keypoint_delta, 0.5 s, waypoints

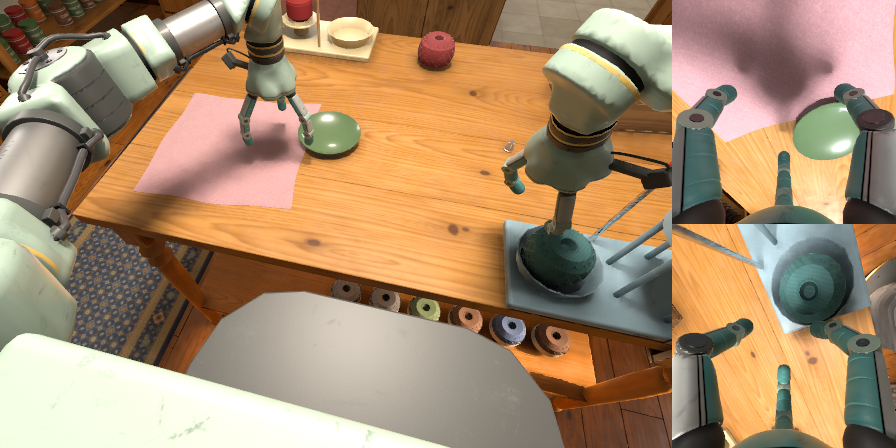R 313 397 314, 32 94 12, -88 34 -34, 71, tips 0 -47 147, 36 21 147, -37 21 147. L -115 464 551, 0 100 1, -2 -1 100, 120, tips 0 70 149, 58 -33 149, -59 -34 150. Camera 1333, 0 83 56, 100 0 0

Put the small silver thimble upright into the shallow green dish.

R522508567434515532509490514t500519500i489493500m512493500 L390520473449500504553499494t500506498i507495497m493496497
